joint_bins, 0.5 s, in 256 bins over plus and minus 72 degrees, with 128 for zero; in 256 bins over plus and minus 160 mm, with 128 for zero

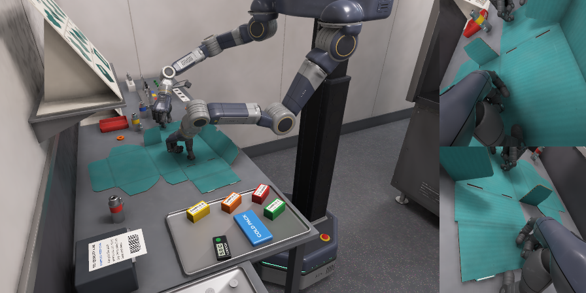R joints 60 69 -101 71 110 -46 -60, 540 -258 -1, 5 7 -100, 57 82 9, 30, tips 15 16 107, 16 78 108, 6 44 74, -10 40 66, -22 39 60. L joints -14 39 10 62 27 -83 -64, 565 24 -1, 2 0 -100, -34 94 0, 30, tips 14 -15 107, 16 -78 108, 6 -44 74, -10 -40 66, -21 -39 60. Torso joints 604. Base. Camera 840 926 570, -37 -79 -50, -89 45 -4

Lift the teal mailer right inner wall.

134 122 134 130 136 127 116 80 129 128 127 128 128 128 128 128 128 128 128 128 128 128 128 128 128 128 128 128 128 128 87 127 128 128 128 128 128 128 128 128 128 128 128 128 128 128 127 128 128 128
